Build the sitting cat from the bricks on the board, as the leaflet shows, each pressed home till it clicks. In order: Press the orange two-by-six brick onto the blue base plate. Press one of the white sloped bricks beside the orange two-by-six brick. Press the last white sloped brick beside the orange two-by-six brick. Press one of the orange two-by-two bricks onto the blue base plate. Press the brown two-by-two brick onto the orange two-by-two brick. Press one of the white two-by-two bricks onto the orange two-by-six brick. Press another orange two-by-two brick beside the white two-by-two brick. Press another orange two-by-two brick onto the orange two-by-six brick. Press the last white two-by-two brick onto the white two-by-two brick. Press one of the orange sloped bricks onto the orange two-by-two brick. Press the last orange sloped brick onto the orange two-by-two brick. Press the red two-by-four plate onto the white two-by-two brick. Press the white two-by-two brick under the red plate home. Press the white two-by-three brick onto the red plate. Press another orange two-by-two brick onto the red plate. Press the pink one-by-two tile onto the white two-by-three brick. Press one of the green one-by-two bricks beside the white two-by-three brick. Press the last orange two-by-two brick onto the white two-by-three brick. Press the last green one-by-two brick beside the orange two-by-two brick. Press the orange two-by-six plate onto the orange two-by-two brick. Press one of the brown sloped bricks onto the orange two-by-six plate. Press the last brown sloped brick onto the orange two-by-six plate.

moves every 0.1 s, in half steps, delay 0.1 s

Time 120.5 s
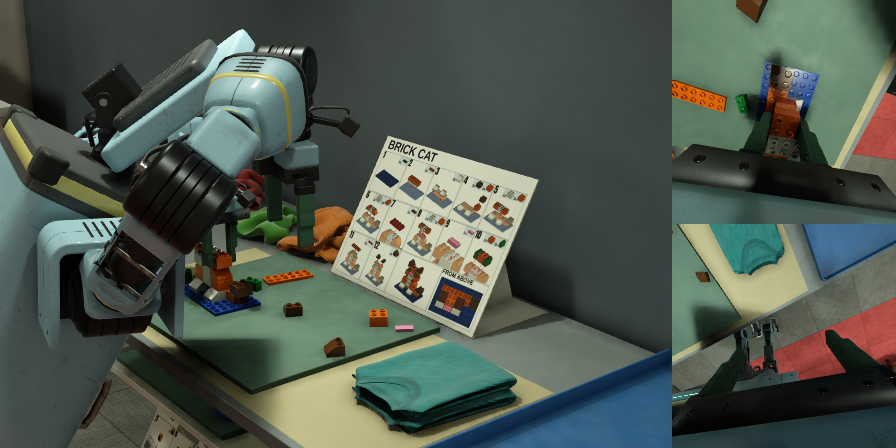C518 R479620608500600500538500407110e453586539 L440680743500600501416500446043e383629794

hold
hold
hold
L504472500
L512450495500502500500
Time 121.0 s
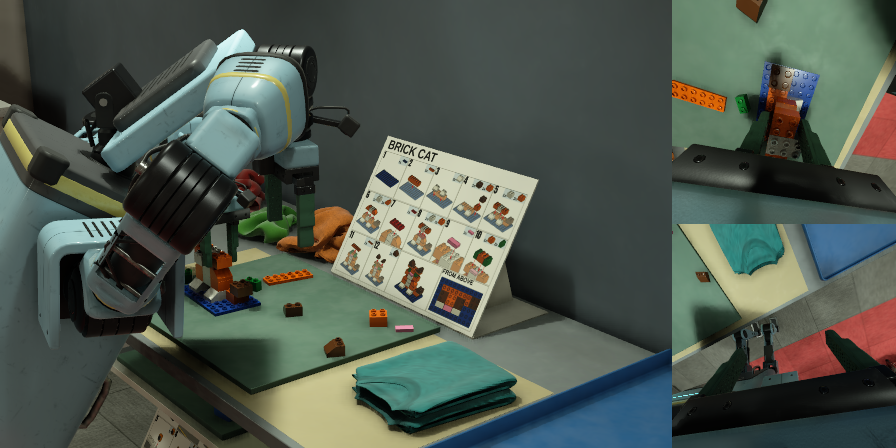C518 R479620608500600500538500407110e453586539 L440679743500600501416500446041e383629794

L550460480500506500500
L587482462500510500503e598478475
L608496452500514500500e615478462
L610500450500518500500
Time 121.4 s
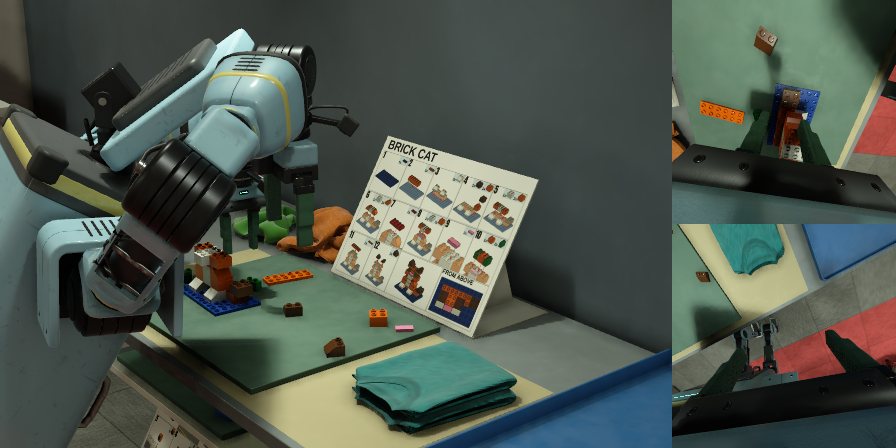C518 R479620608500600499538499407110e453585538 L456672736500600501412500452044e401624789

L608498452500520500500
L606496454500520498500
L604498454500522498500
L604500454500522498500
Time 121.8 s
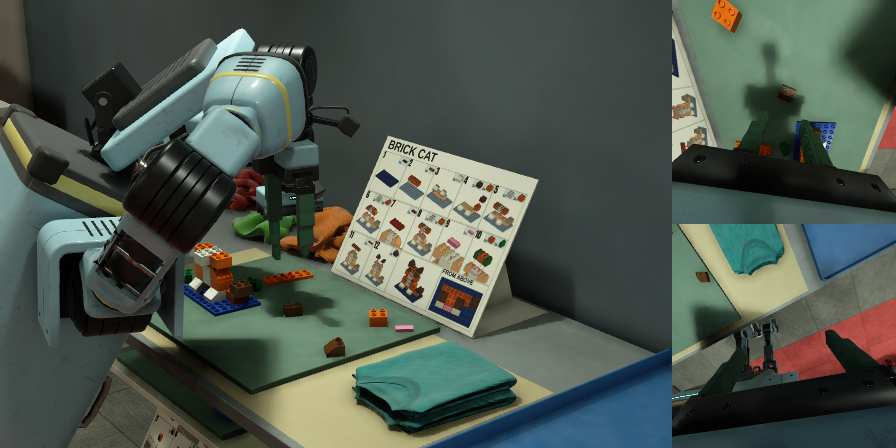C518 R479620608500600499538499407110e453585539 L479671726499600501406500466044e423623777

L606504454500522498500
L608506454500522498500
L608514452500522498500e573502411
L608524452500520498500
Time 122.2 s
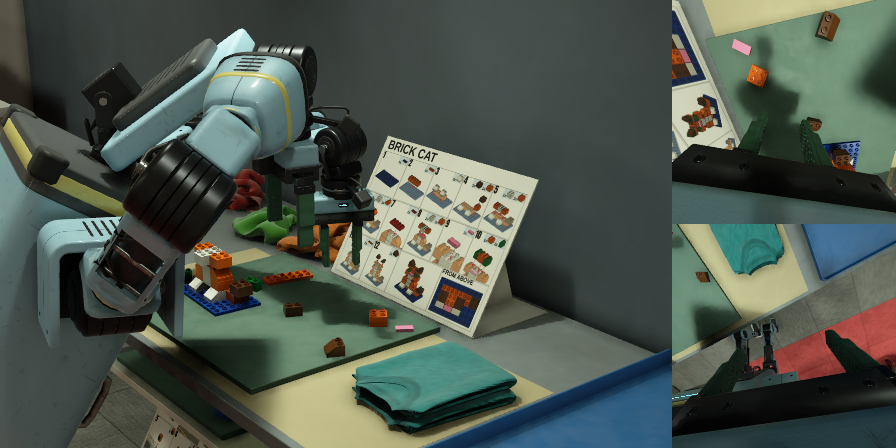C518 R479620608500600499538499407110e453585538 L500672717499600500402499480044e436624765

L602536453500518498500
L591548457500516498500
L567556467500514498500
L542558481500510498500
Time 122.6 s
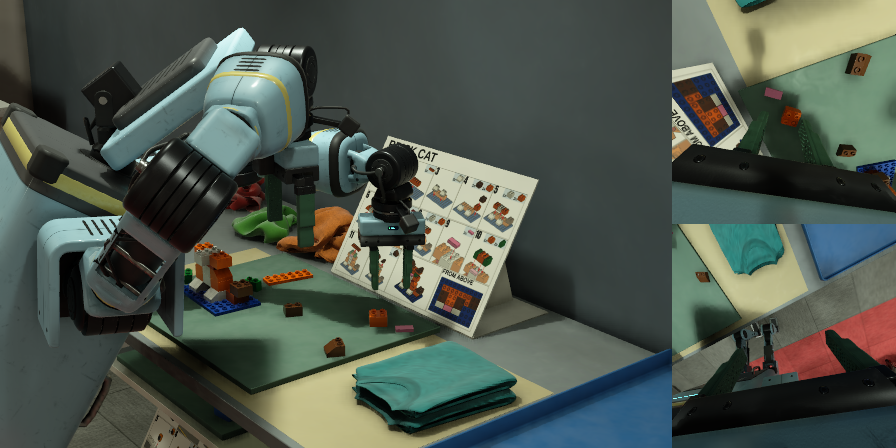C518 R479620608500600499538499407110e453585538 L521682706499600500400499494044e452630738

L521548493
L510534499500502498500
L504518500500502498500
hold
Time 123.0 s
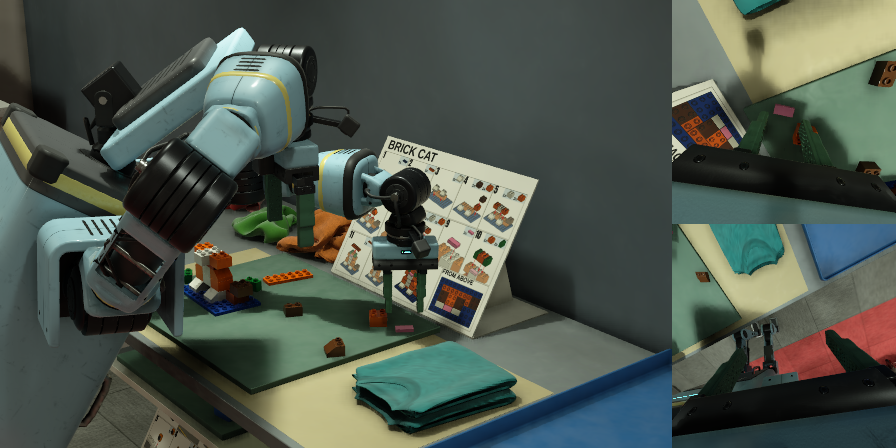C518 R479620608500600499538500407110e453585538 L524690705500600500400500497044e453634734

hold
hold
L500516500
L498532500
L498536500
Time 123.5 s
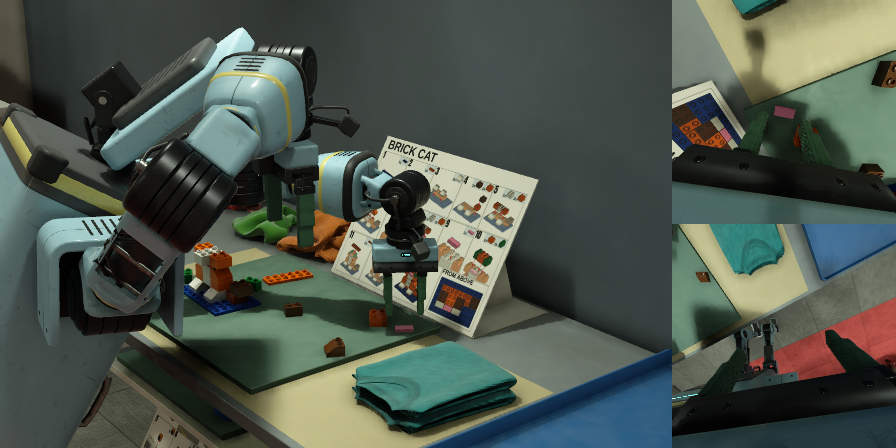C518 R479620608500600500538500407110e453585538 L524691705500600500400500497044e453635734

L500526502
L502516500
L502508500
hold
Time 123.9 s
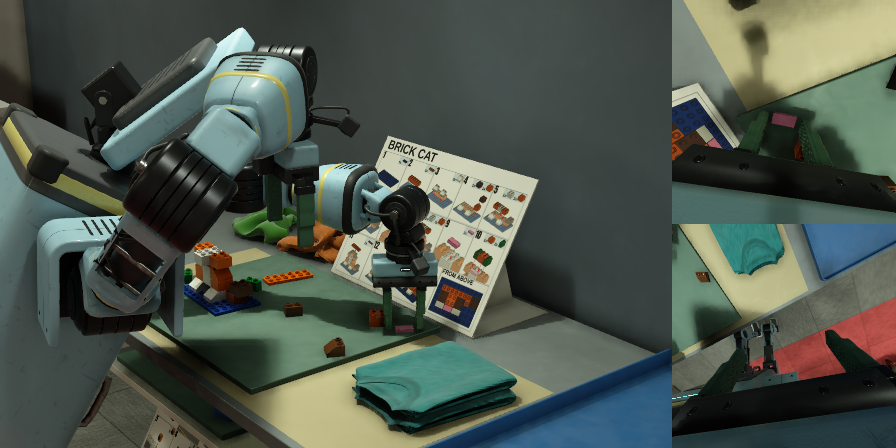C518 R479620608500600500538500407110e453585538 L524697705500600500400500497044e453638734

hold
L500500500500500500460
L500500500500500500460
L500500500500500500464
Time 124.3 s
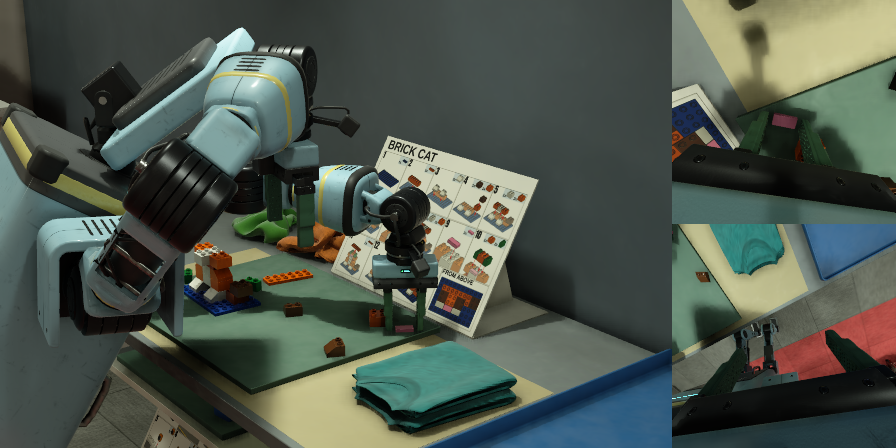C518 R479620608500600500538500407110e453585538 L524698705500600500400500497036e453638734

hold
hold
hold
L496474502500492500500
L489444507500482500500
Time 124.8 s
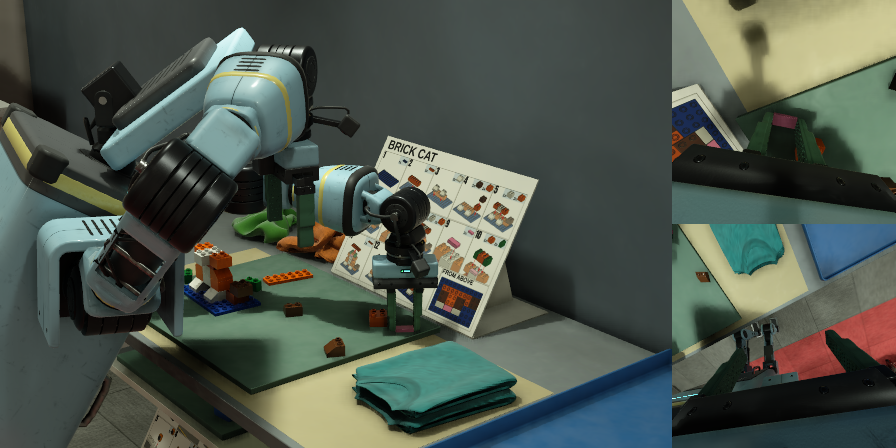C518 R479620608500600500538500407110e453585538 L524696705500600500400500495031e453637735

L473422514500468500500
L452418521500458500500
L436424527500450500500
L425440533500446502500
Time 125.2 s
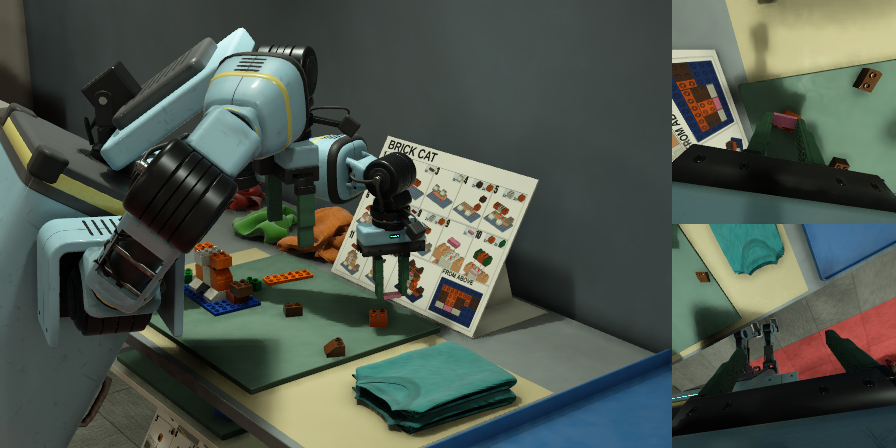C518 R479620608500600500538500407110e453585538 L517681708501600501404501471031e450630743

L417456538500442502500
L411468542500440502500e442472580
L407478543498438502500
L407484541498436502500
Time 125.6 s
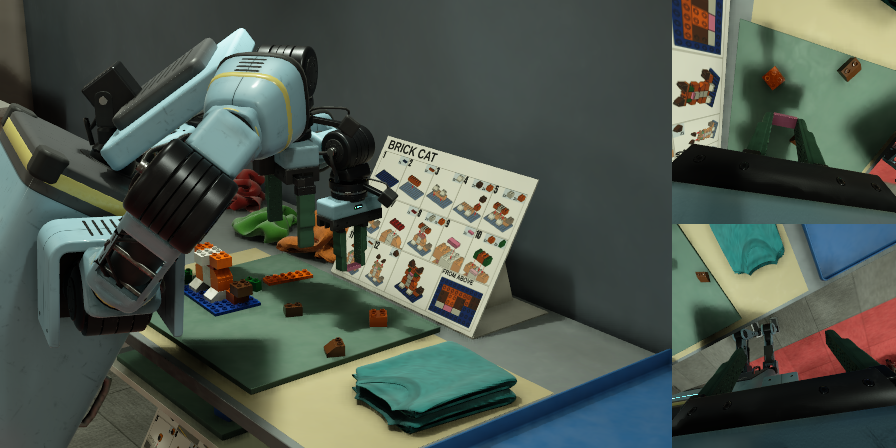C518 R479620608500600500538500407110e453585538 L498671717501600501426501433031e439623761

L409492539500434502500
L411500540500434502500
L407504539500434502500
L405502539500436502500
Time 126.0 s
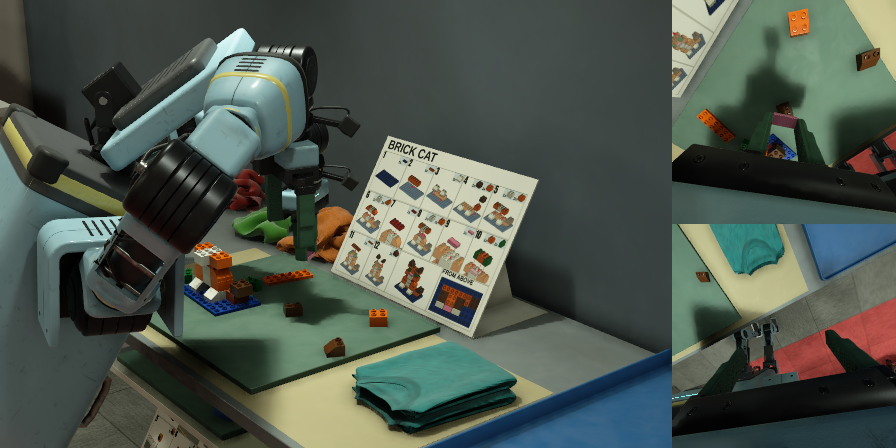C518 R479620608500600500538500407110e453585538 L476670726500600501473501404031e419621779

L403500539500436502500e414492550
L403500539498438502500
L405502541498442502500
L405502543500444502500
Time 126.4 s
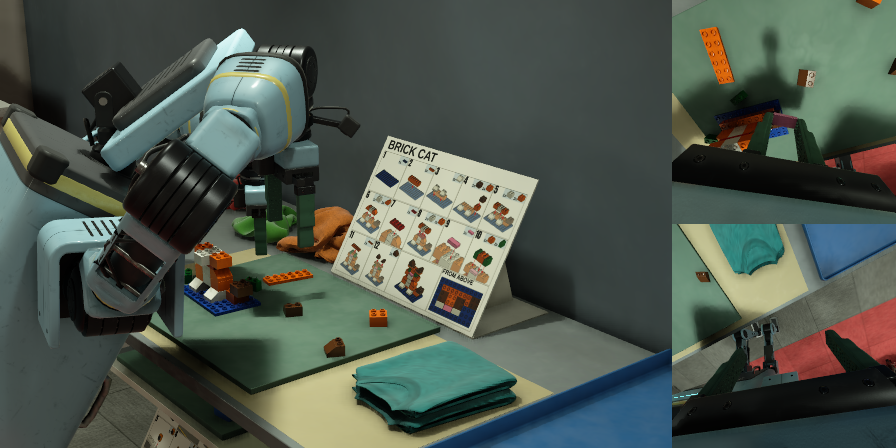C518 R479620608500600500538500407110e453585538 L455670735500600500518500402031e400621789

L400502545500448502500
L401500543500454502500
L415502536500466502500
L438504525500478502500
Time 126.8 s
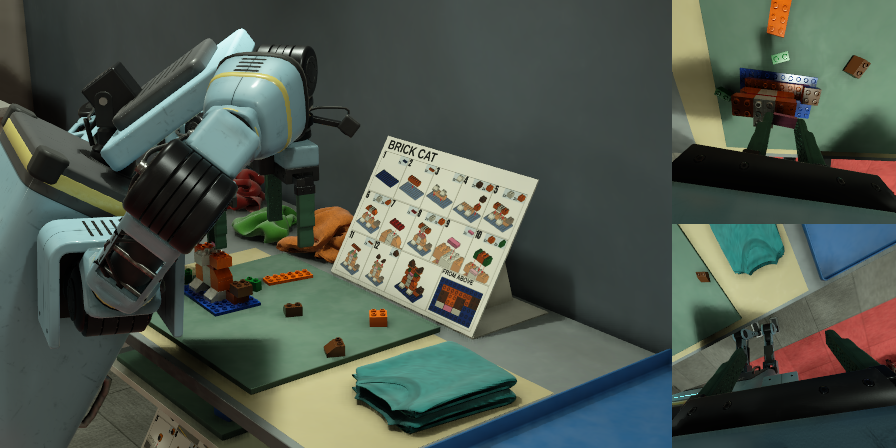C518 R479620608500600500538500407110e453585538 L435670744500600500550500413031e377625794

L469510514500488502500
L492514505
hold
L500504500
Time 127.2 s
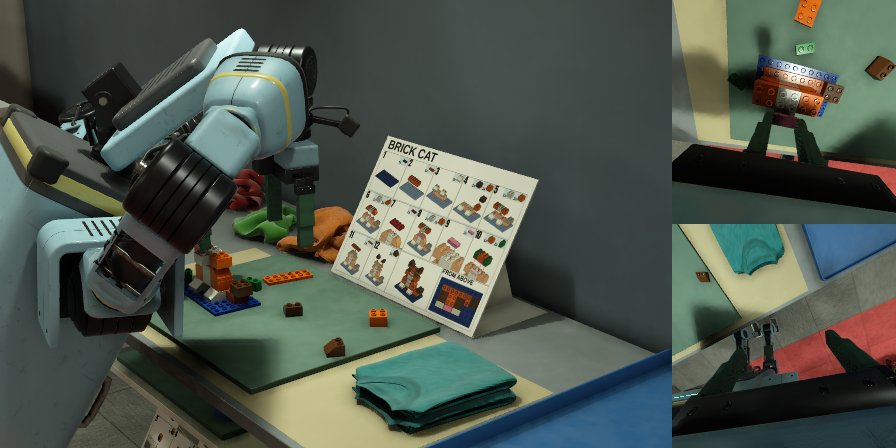C518 R479620608500600500538500407110e453585538 L431672746499600500554500416031e372627795

hold
hold
L498504500
L496508500
L498510500
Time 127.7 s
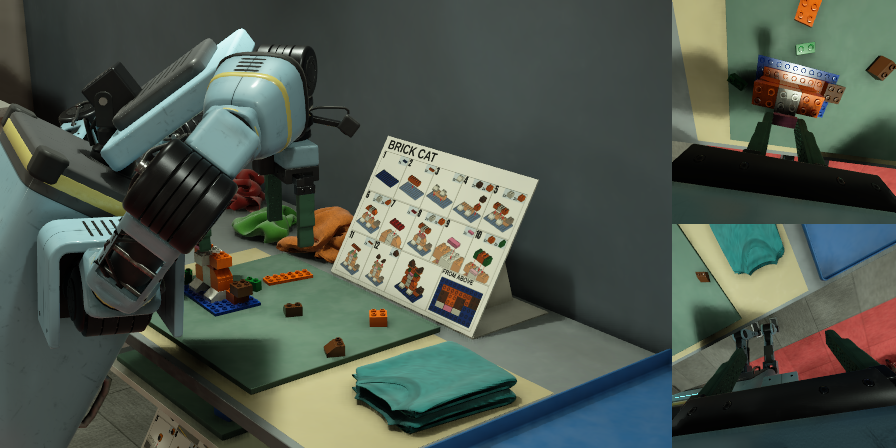C518 R479620608500600500538500407110e453585538 L431673746499600500554500416031e372627795

L500508502
L500510502
L502514502
L502516502
